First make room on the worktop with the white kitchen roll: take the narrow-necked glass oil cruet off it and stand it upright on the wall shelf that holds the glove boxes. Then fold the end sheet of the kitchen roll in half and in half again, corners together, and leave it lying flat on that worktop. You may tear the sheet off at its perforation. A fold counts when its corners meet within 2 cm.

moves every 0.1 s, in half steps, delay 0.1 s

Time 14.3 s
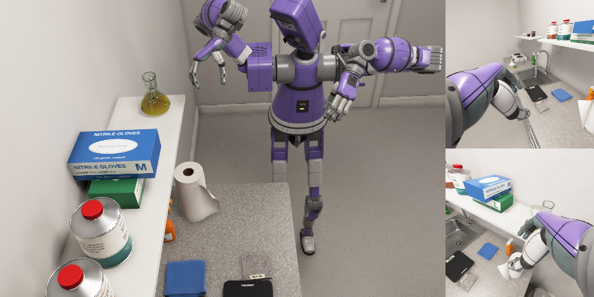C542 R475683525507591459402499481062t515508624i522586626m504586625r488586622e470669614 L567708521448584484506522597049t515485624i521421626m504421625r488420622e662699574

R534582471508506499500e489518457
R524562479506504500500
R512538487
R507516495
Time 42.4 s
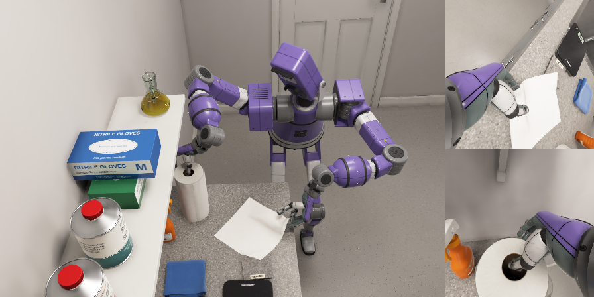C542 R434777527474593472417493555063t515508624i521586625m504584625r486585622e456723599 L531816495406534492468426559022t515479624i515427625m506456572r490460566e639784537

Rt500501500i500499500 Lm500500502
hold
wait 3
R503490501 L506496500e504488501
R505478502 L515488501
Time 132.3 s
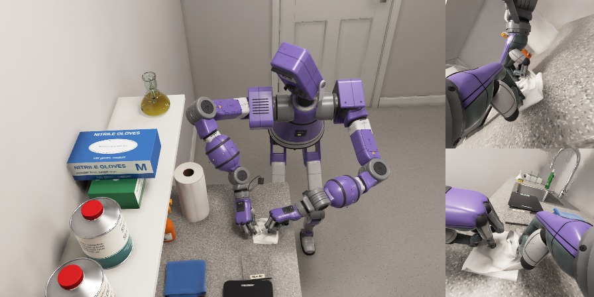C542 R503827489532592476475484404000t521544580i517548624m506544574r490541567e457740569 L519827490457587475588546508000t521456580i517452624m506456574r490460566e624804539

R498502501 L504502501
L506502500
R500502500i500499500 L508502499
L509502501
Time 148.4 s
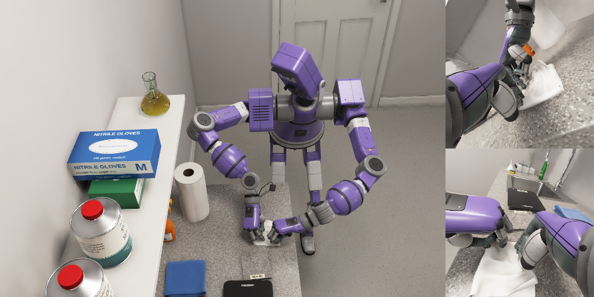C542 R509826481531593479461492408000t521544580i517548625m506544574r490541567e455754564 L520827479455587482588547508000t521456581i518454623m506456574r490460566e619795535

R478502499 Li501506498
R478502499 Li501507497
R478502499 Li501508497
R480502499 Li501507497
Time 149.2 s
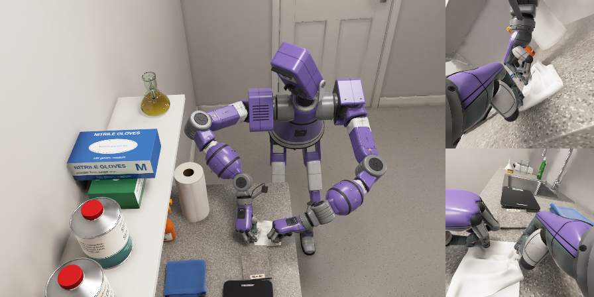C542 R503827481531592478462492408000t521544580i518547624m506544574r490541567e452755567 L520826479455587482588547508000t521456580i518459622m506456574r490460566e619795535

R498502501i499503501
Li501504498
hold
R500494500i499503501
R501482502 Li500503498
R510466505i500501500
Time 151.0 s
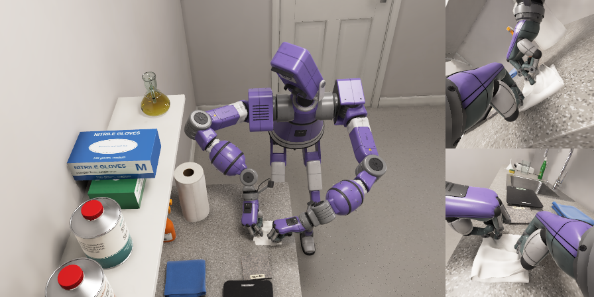C542 R508827487531592478461491408000t521544580i517547624m506544574r490541567e452755568 L520826479455587482588547508000t521456581i519460621m506456574r490460566e619795535

R477498506
R486486507i500502501
R496470506
R513456506 Li500502499
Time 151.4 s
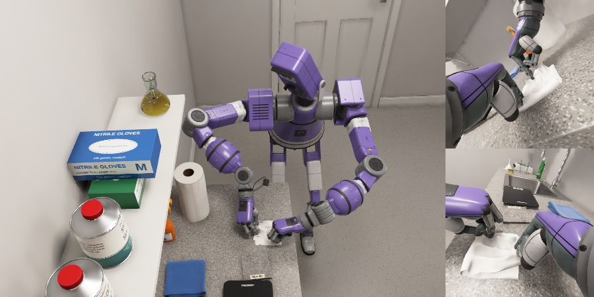C542 R505823489531592478461491408000t521544580i517548625m506544574r490541567e450754572 L520826479455587482588547508000t521456581i519461620m506456574r490460566e619795535

R528456507
R541474509
R545498507i500499500
R532524506
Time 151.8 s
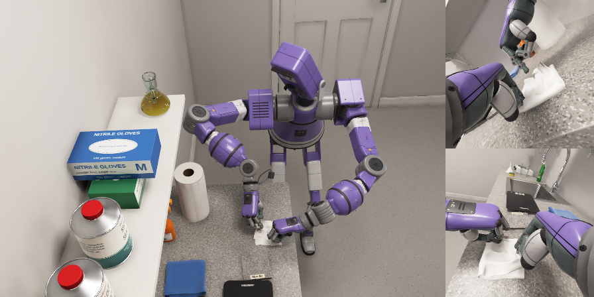C542 R512818491531593478461491408000t521544580i517549625m506544574r490541567e452750570 L520826479455587482588547508000t521456581i519461620m506456574r490460566e619795535

R516540503
R499538503
R491528503
R484518508
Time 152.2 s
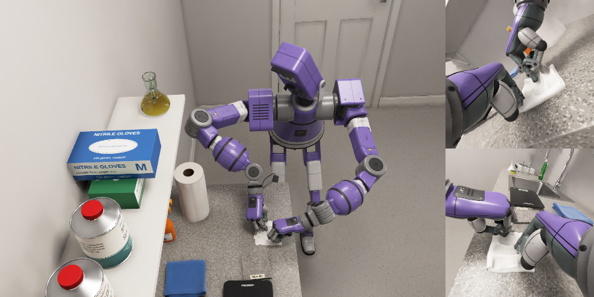C542 R513825491531593478461492408000t521544580i518547624m506544574r490541567e453753567 L520826479455587482588547508000t521456581i519461620m506456574r490460566e619795535

R481512511
R479506512
R479502512
R479502512i499502501
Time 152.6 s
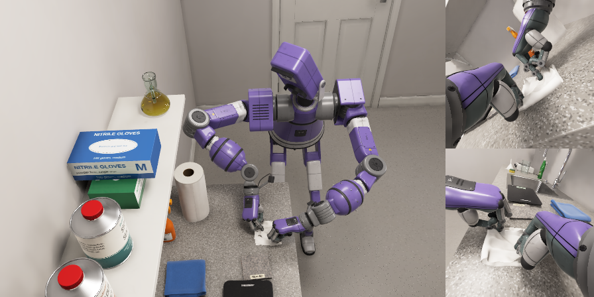C542 R509827494531592478461492408000t521544580i518547624m506544574r490541567e450755571 L520826479455587482588547508000t521456580i519461620m506456574r490460566e619795535

R479502512
R484504508
R489504506
hold
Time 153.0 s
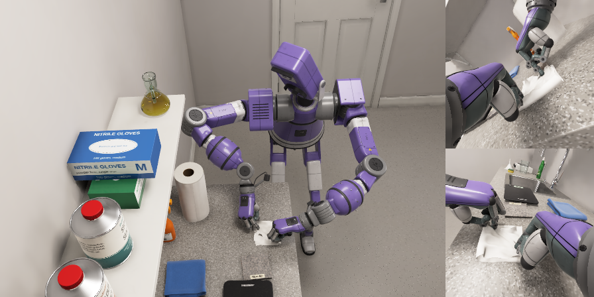C542 R506827496531592478462491408000t521544580i517548625m506544574r490541567e447756575 L520826479455587482588547508000t521456580i519461620m506456574r490460566e619795535

hold
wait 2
R498496501
R499486503502502499500
R500480506501506497500
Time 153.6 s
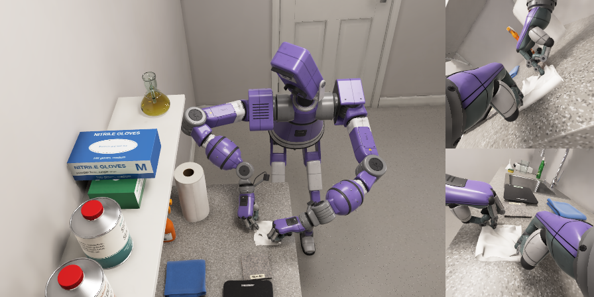C542 R505826496531593479461492408000t521544580i517549625m506544574r490541567e447755576 L520826479455587482588547508000t521456580i519461620m506456574r490460566e619795535

R502482512501512497500
R503496514501514497500i500499500
R502510512501512497500
R501518510
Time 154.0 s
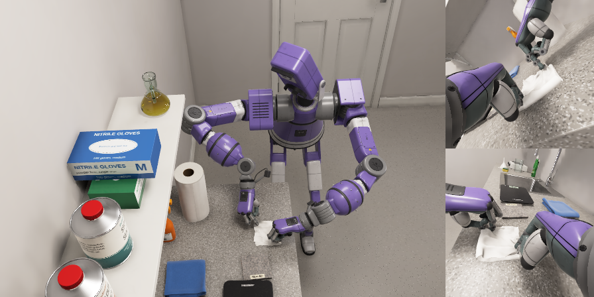C542 R506824499531592477454493412000t521544580i517549625m506544574r490541567e447755576 L520826479455587482588547508000t521456580i519461620m506456574r490460566e619795535

R500518506
R498514507
R496508508
R496504508 L500494500502502499500
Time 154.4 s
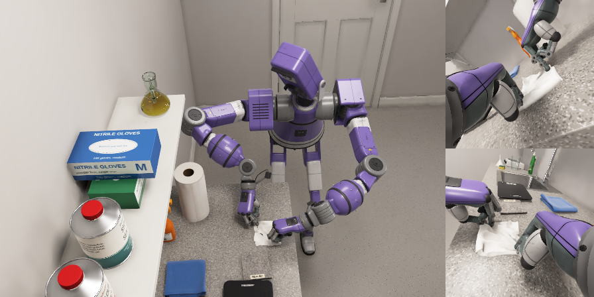C542 R506827500531592476452494412000t521544580i517547624m506544574r490541567e446757576 L520826479455587482588547508000t521456580i519461620m506456574r490460566e619795535

R496504506i500501500 L498484501506502500500
L492474507509504501500i500500501
L481470519509504501500i499493504
L472476534i498491504
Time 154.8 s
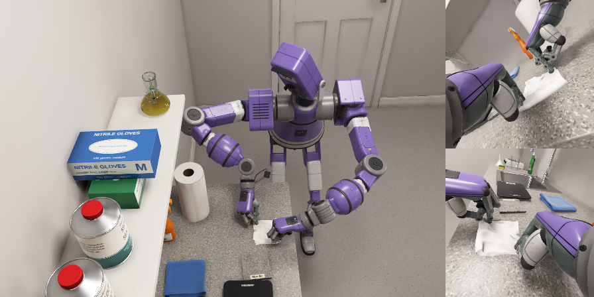C542 R505827501531592476452494412000t521544580i518546624m506544574r490541567e446757577 L519823480454588487588547508000t521456580i519460621m506456574r490460566e618792534

Ri499503501 L464486541i499496502
L463504539i499498501
L466518529i500498501
Ri499504501 L474526518
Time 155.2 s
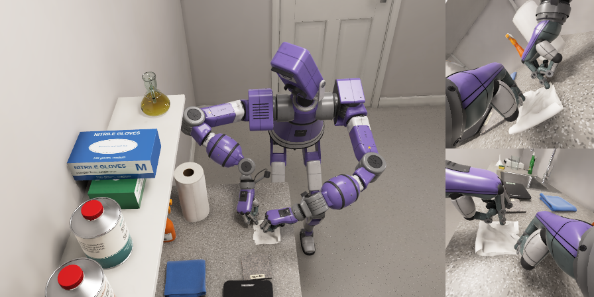C542 R505827501531592476452493412000t521544580i517546624m506544574r490541567e446757577 L512821488455588488588546508000t521456580i517453624m506456574r490460566e617791533

L483526506i500499500
L490520497
Ri499505501 L493514492
L495506485
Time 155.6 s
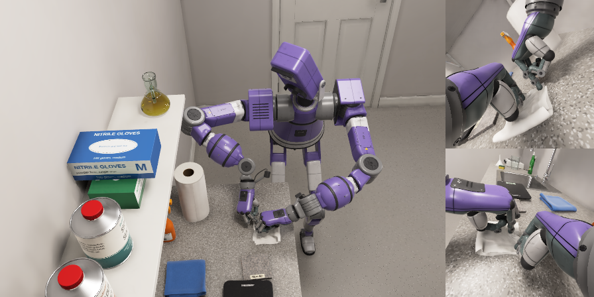C542 R505827501531592476452494412000t521544580i517546624m506544574r490541567e446757577 L509826489454588488588547508000t521456581i517452624m506456574r490460566e614793534

L495504480
Ri499506502 L495500480
L495500480
L496502478
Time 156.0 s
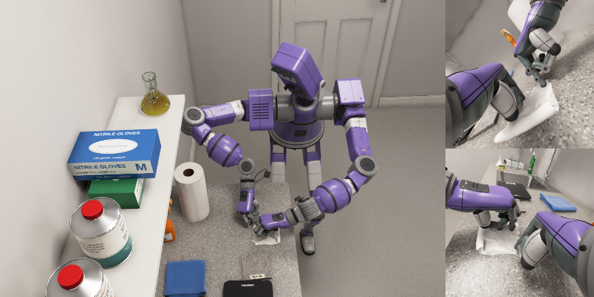C542 R505827501531592476452493412000t521544580i517547624m506544574r490541567e446757577 L508826485454588488588547508000t521456581i517452624m506456574r490460566e610794534

L494502479
L495502480
L496500482
L497502486500500500500
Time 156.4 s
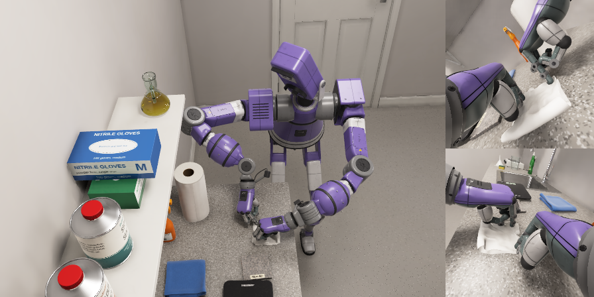C542 R505827501531592476452493412000t521544580i517549625m506544574r490541567e446757577 L507827481454588488588547508000t521456581i517452624m506456574r490460566e605794534

L497502492i500501500
hold
Ri499503501
hold
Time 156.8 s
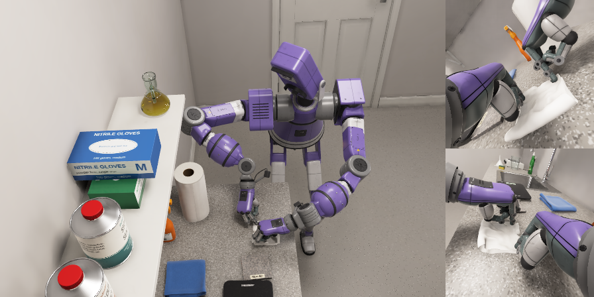C542 R505827501531592476452493412000t521544580i517549625m506544574r490541567e446757577 L507827480454588488588547508000t521456581i517453624m506456574r490460566e604794534

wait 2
Ri499502500 L501494497i500499500
L503486497
L509478497
Ri500499500 L521472494i500501500
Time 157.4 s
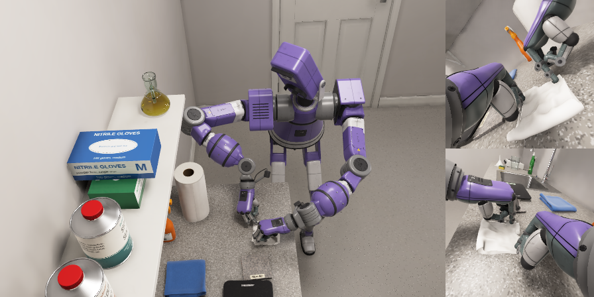C542 R505827501531592476452493412000t521544580i517549624m506544574r490541567e446757577 L507825479454588488588547508000t521456581i517453624m506456574r490460566e605793534

L538470493
Ri500498500 L550472491i500501500
Ri500501500 L559482492i500499500
L560488495
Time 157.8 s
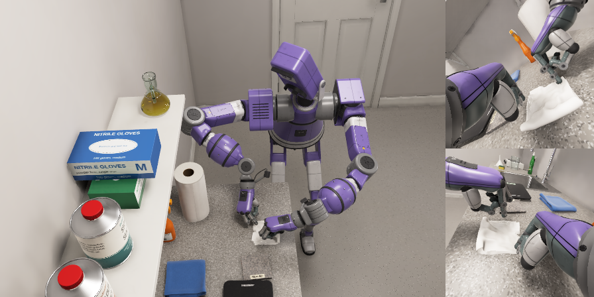C542 R505827501531592476452493412000t521544580i517548624m506544574r490541567e446757577 L516819478454588488588547508000t521456580i517453624m506456574r490460566e614790533

L547496500
Ri499503501 L532498501i500498501
L517502500i500498501
Ri499504501
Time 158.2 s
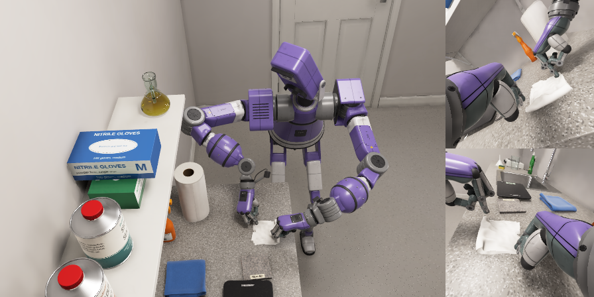C542 R505827501531592476452493412000t521544580i517547624m506544574r490541567e446757577 L525818478454588488588547508000t521456580i518454624m506456574r490460566e621791534

hold
hold
Ri499504501
L496500501
Ri499505502 L480500505497500499500
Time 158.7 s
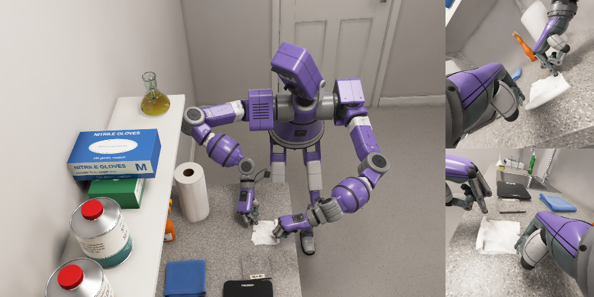C542 R505827501531592476452493412000t521544580i517547624m506544574r490541567e446757577 L525818478454588488588547508000t521456581i518452625m506456574r490460566e621791534

L458500509494498500500
L435500515492496501500
L423504517491494499500
L424510519
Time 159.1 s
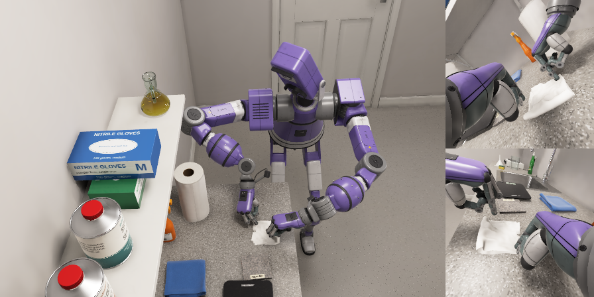C542 R505827501531592476452493412000t521544580i517548625m506544574r490541567e446757577 L515818480455588484588547508000t521456581i518452625m506456574r490460566e614789533

L434518517
Ri499503501 L455528512
L477532506
L491528503
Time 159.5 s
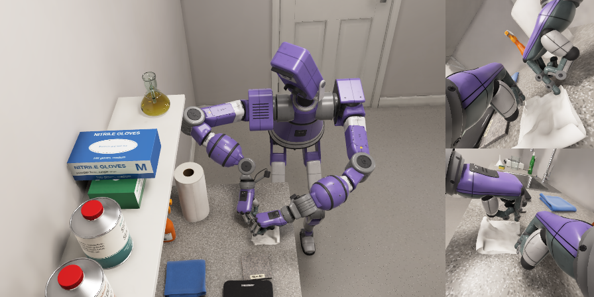C542 R505827501531592476452493412000t521544580i517548625m506544574r490541567e446757577 L503823483455588482588546508000t521456581i518452625m506456574r490460566e606791533

L496522501498500501500
L499516498
L501510496
L501502491
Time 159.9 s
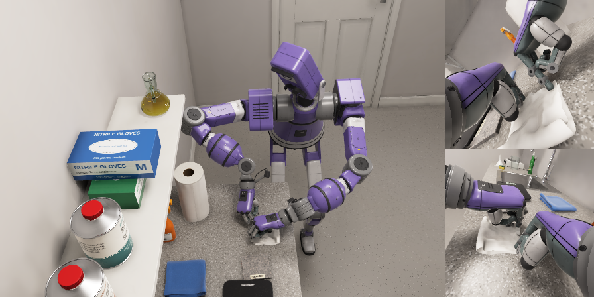C542 R505827501531592476452493412000t521544580i517548625m506544574r490541567e446757577 L502827483455587481588547508000t521456581i518452625m506456574r490460566e605793534

L500502489i499500500
L500502489
L500502489
Ri499502501 L501502491
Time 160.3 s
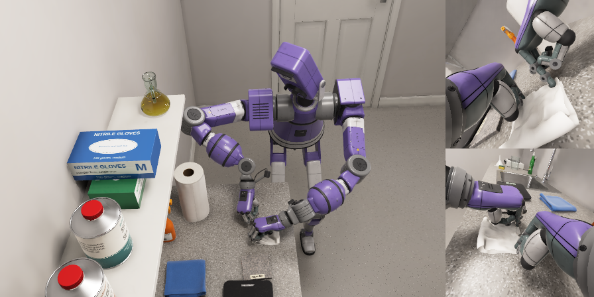C542 R505827501531592476452493412000t521544580i517548625m506544574r490541567e446757577 L503827481455587482588547508000t521456581i517452624m506456574r490460566e604794534

L502500493
L501500496
Li500499500
R500504500
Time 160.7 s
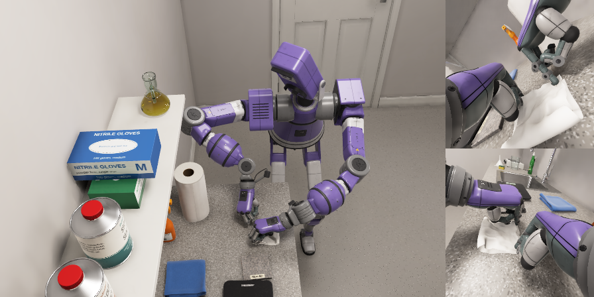C542 R505827501531592476452493412000t521544580i517548625m506544574r490541567e446757577 L503827480455587481588547508000t521456581i517452624m506456574r490460566e603794534

hold
hold
L499496498i499497501
L500488500
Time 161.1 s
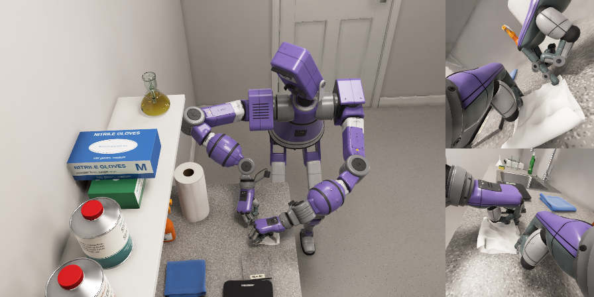C542 R505827501531592476452493412000t521544580i517548625m506544574r490541567e446757577 L503826480455587481588547508000t521456580i517454624m506456574r490460566e603793534

Ri500502500 L504476501
L513468500i500499500
Ri500500499 L530466500
L546470503
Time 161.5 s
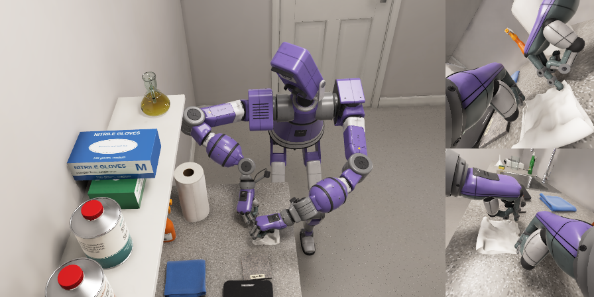C542 R505827501531592476452493412000t521544580i517549624m506544574r490541567e446757577 L506821480455587481588547508000t521456580i518454624m506456574r490460566e607790533

L560476502i500498501
Ri500499500 L564486500i500498501
Ri500498500 L551494499
Ri501496499 L533498499
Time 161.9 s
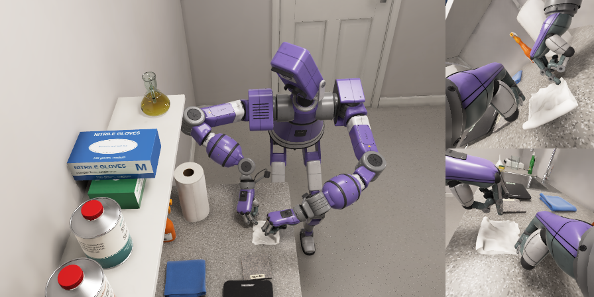C542 R505827501531592476452494412000t521544580i517547624m506544574r490541567e446757577 L518817480455587481588547508000t521456581i518453624m506456574r490460566e619789533

Ri501492497 L515500499
Ri501492497 L504500501
Ri501493497
hold
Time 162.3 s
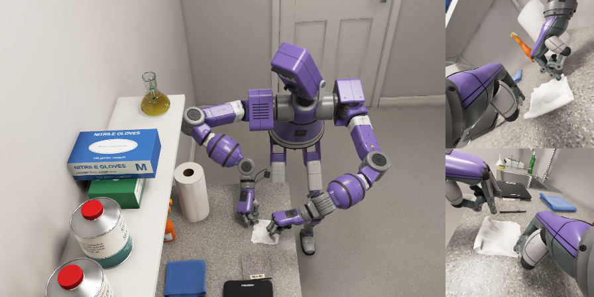C542 R505827501531592476452494412000t521544580i519539621m506544574r490541567e446757577 L520817480455587481588547508000t521456581i518452625m506456574r490460566e621789533

Ri499503502
Ri498508504
Ri499508503
hold
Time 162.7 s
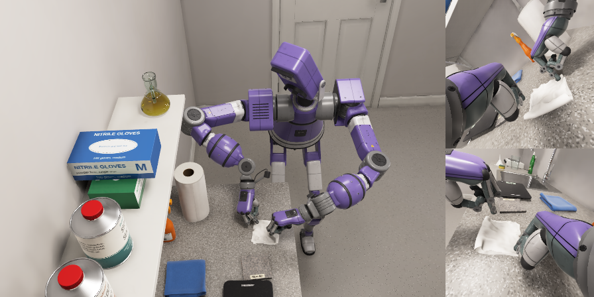C542 R505827501531592476452494412000t521544580i518544623m506544574r490541567e446757577 L520817480455587481588547508000t521456581i518452625m506456574r490460566e621789533

Ri499503501
Ri499503501
R500494500
R500486500i499504501
R513478500494502500500i499504501
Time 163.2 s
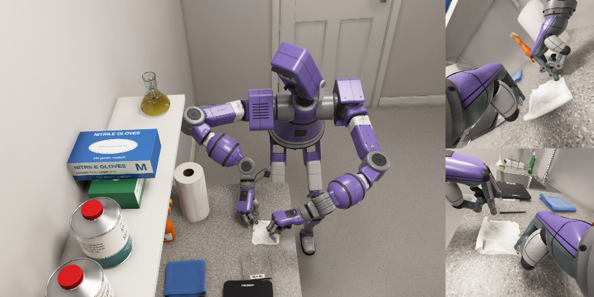C542 R505825501531592476452494412000t521544580i517546624m506544574r490541567e446756578 L520817480455587481588547508000t521456581i518452625m506456574r490460566e621789533

R526476501487506500500i500502501
R544480503478510504500
R558486502472512504500
R564496500473508501500 L496502499
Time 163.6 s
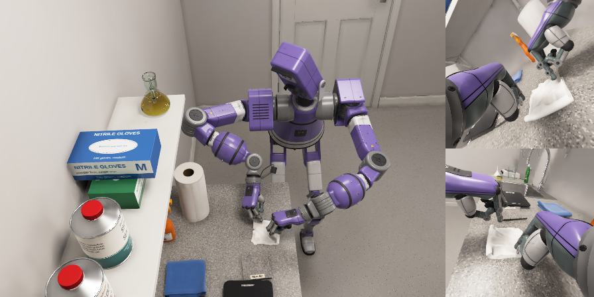C542 R513821501528588462447480417000t521544580i517548625m506544574r490541567e450755570 L520817480455587481588547508000t521456581i518452625m506456574r490460566e621789533

R559506498481506500500 L488502502
R542516498490504501500 L479504506
R528520496 L473504508
R518522498 L471506508
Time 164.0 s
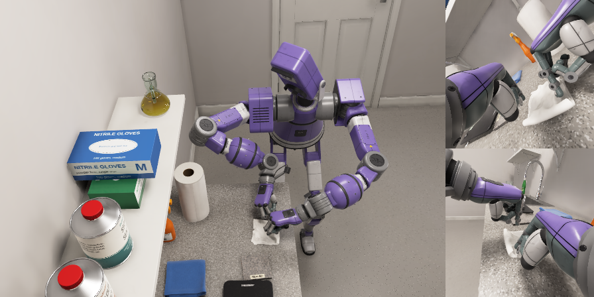C542 R523823500526584453445473421000t521544580i517548625m506544574r490541567e459757558 L516818481455587482588547508000t521456581i518452625m506456574r490460566e618789533

R510520499 L471506508
R506516500 L471508508
R504512499 L473510508
R502508499 L479514507
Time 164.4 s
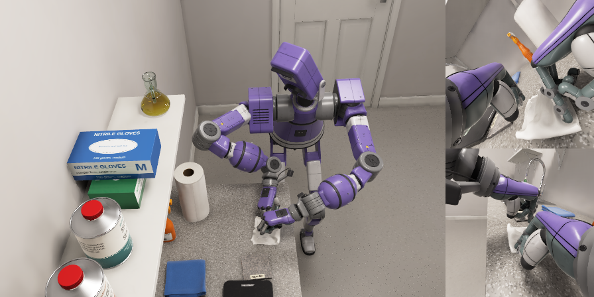C542 R525827500526584453445473421000t521544580i517548625m506544574r490541567e461759555 L510819483455587482588547508000t521456581i518452625m506456574r490460566e614789533

L488520502
L492522501
L493522498
Ri499499500 L495520498
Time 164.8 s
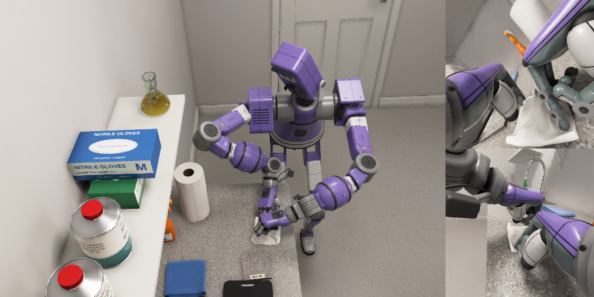C542 R525827500526584453445472421000t521544580i517548625m506544574r490541567e461759555 L507823483455587482588547508000t521456581i518452625m506456574r490460566e611791533

L495518498
L494514496
L494510496
L494506494
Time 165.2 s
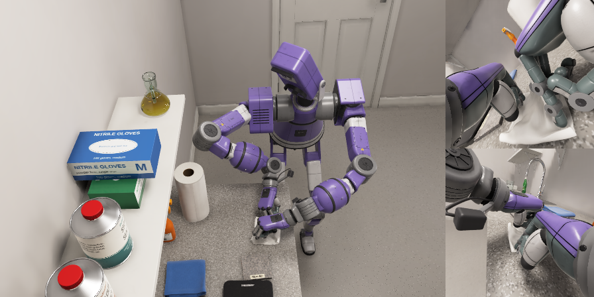C542 R525827500526584452445472421000t521544580i517547624m506544574r490541567e461759555 L506827483455587482588547508000t521456581i518452625m506456574r490460566e609793534

L494502494
L494502494i499499500
L494502494
L494502494
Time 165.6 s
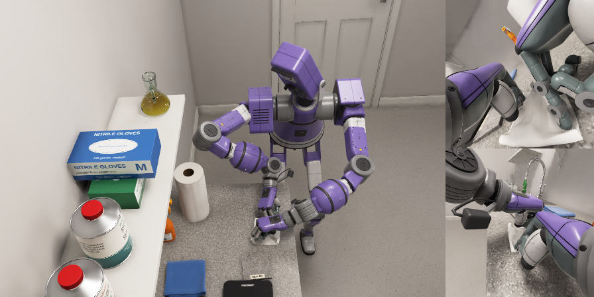C542 R525827500526584452445472421000t521544580i517547624m506544574r490541567e461759555 L505827481455587482588547508000t521456581i517454624m506456574r490460566e607793534

Ri499501500 L496502495
L497502497i500499500
hold
Ri499502501 Li500500501
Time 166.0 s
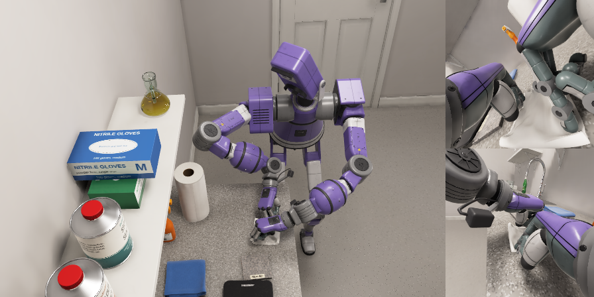C542 R525827500526584452445472421000t521544580i517547624m506544574r490541567e461759555 L504827481455587481588547508000t521456581i518454623m506456574r490460566e606793534

Ri499503501
Ri499502501
hold
Li499499500
Li499498501
Ri499500500 L500496500i499499500
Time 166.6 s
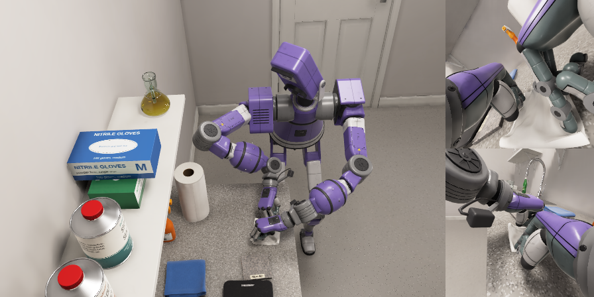C542 R525827500526584453445472421000t521544580i517548625m506544574r490541567e461759555 L504827481455587481588547508000t521456581i518454624m506456574r490460566e606793534

L500488500
L506478498i499499500
L516472496i500499501
L533470492
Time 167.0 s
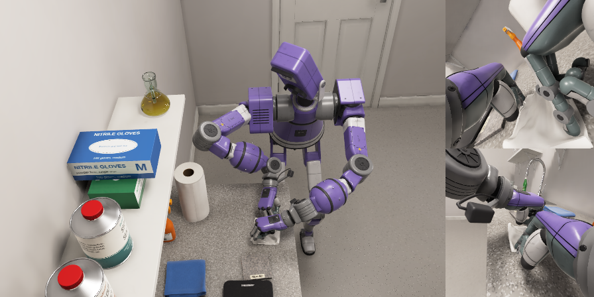C542 R525827500526584453445472421000t521544580i517548625m506544574r490541567e461759555 L505824481455587481588547508000t521456581i517453624m506456574r490460566e608791533

L551472488
L564480488
Ri500499500 L566492489
L554500491
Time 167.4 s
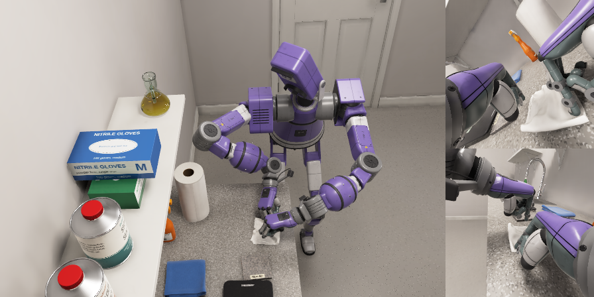C542 R525827500526584452445472421000t521544580i517548625m506544574r490541567e461759555 L516819479455587481588547508000t521456581i517452625m506456574r490460566e618790533

L538502495
L520502497
hold
hold
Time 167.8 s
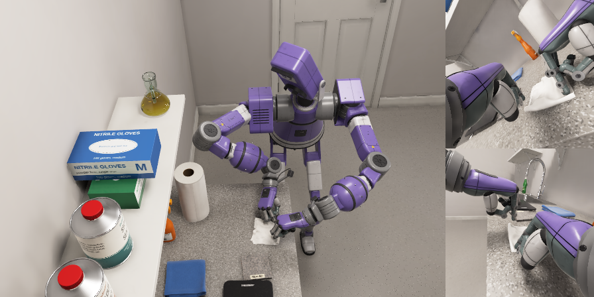C542 R525827500526584452445472421000t521544580i517548625m506544574r490541567e461759555 L523819478455587481588547508000t521456581i517452625m506456574r490460566e622791534

L500500500
L500500500
L489502506
L471502515
L453504523
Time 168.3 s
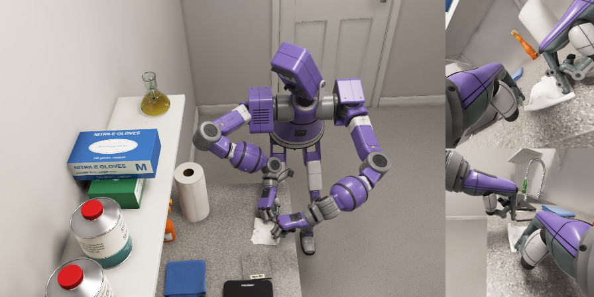C542 R525827500526584452445472421000t521544580i517548625m506544574r490541567e461759555 L522819478455587481588547508000t521456581i517452625m506456574r490460566e621790534

L442506529
L444514527
Ri500498499 L457524517
L474528509
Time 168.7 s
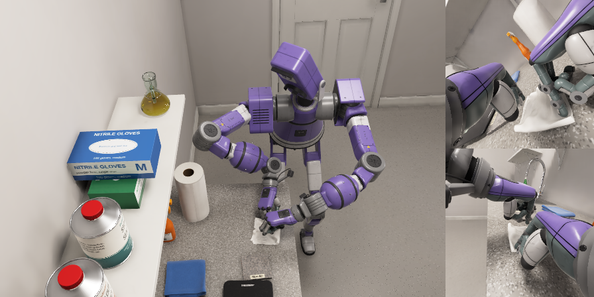C542 R525827500526584452445472421000t521544580i517548625m506544574r490541567e461759555 L511821484455587481588547508000t521456580i517452625m506456574r490460566e614790533

L487526505
L496520499
Ri500499500 L497516497
L496510495
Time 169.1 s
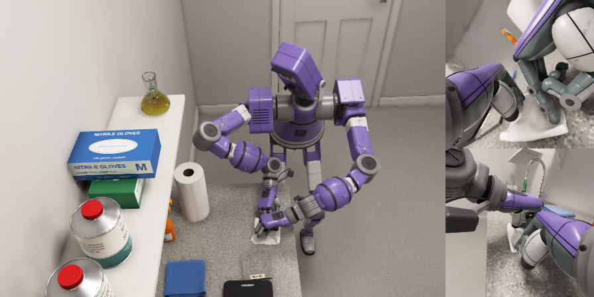C542 R525827500526584452445472421000t521544580i517548624m506544574r490541567e461759555 L508826484455587481588547508000t521456581i517452625m506456574r490460566e612793534

L494504496
L494502494
L493502492
L493504492i499498501
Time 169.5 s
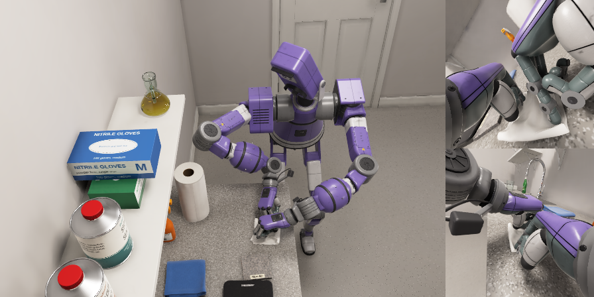C542 R525827500526584452445472421000t521544580i517548624m506544574r490541567e461759555 L507827483455587481588547508000t521456580i518454624m506456574r490460566e610793534

L493504492i499497501
L494502494
L494502496i499496501
L496502495
